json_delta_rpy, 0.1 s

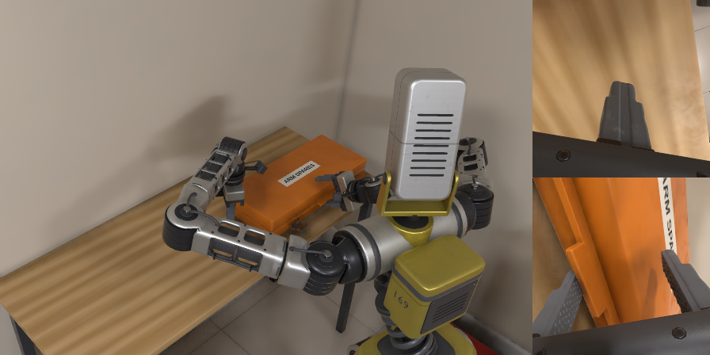R 484 -121 70, 82 23 -52, 50 14 85, 73. L 440 226 148, 0 0 -100, -96 29 0, 0. Base. Camera -612 801 1208, 66 -43 -61, -50 -86 6

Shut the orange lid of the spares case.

{"right": {"position": {"x": 0.0, "y": 0.0, "z": -2.0}}}
